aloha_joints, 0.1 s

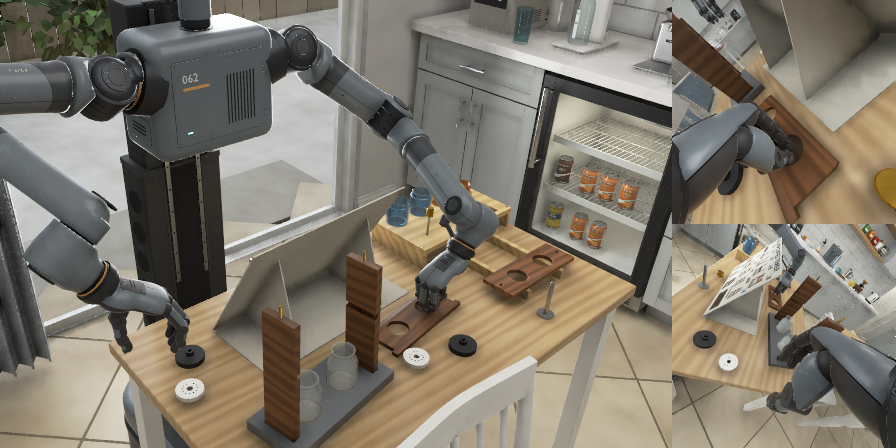R joints 40 104 -55 112 135 -51 -70, 457 -361 227, 0 0 -100, 31 95 0, 52, tips 17 12 124, 27 81 124, 6 81 125, -16 81 121. L joints 24 50 -36 80 94 -70 -83, 506 279 17, 0 0 -100, 6 100 0, 0, tips 17 -41 123, 24 -52 125, 6 -50 124, -13 -42 58. Torso joints 679. Base. Camera 1259 -703 937, -64 58 -51, 66 75 3
[0.414, 0.877, -0.622, 1.395, 1.637, -1.229, -1.456, 0.00, 0.017, -0.041, 0.123, 0.024, -0.052, 0.125, 0.006, -0.050, 0.124, -0.013, -0.042, 0.058, 0.691, 1.808, -0.964, 1.956, 2.354, -0.883, -1.220, 0.54, 0.017, 0.012, 0.124, 0.027, 0.081, 0.124, 0.006, 0.081, 0.125, -0.016, 0.081, 0.121, 0.679, 0.000, 0.000, 0.000]

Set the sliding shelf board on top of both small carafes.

[0.432, 0.866, -0.623, 1.367, 1.637, -1.236, -1.466, 0.00, 0.018, -0.046, 0.122, 0.024, -0.048, 0.123, 0.006, -0.049, 0.123, -0.013, -0.042, 0.058, 0.691, 1.807, -0.964, 1.956, 2.354, -0.883, -1.220, 0.54, 0.017, 0.013, 0.124, 0.026, 0.081, 0.124, 0.006, 0.081, 0.125, -0.016, 0.081, 0.121, 0.679, 0.000, 0.000, 0.000]
